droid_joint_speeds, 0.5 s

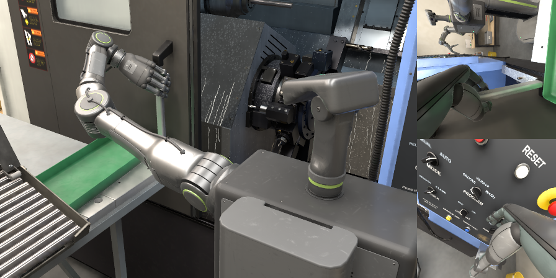R joints 49 126 135 121 -75 51, 338 -367 1290, 0 0 -100, 100 0 0, 114, tips 18 -13 147, 25 124 148, 5 125 149, -15 125 145, -33 123 122. L joints 25 91 48 139 -111 -144, 494 733 1176, 72 -29 -63, 38 92 2, 12, tips 15 -43 145, 24 -78 149, 5 -68 149, -15 -67 145, -30 -70 130. Torso joints 671. Camera -669 -224 1754, 75 49 -45, 55 -84 0

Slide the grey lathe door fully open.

[0.01, -0.01, 0.00, 0.00, -0.01, 0.00, 0.00, 0.000, 0.000, 0.000, 0.000, 0.000, 0.000, 0.000, 0.000, 0.000, 0.000, 0.000, 0.000, 0.000, 0.000, 0.000, -0.02, 0.02, -0.04, -0.02, 0.04, 0.01, 1.00, 0.000, 0.000, 0.000, 0.000, 0.000, 0.000, 0.000, 0.000, 0.000, 0.000, 0.000, 0.000, 0.000, 0.000, 0.000, 0.000]
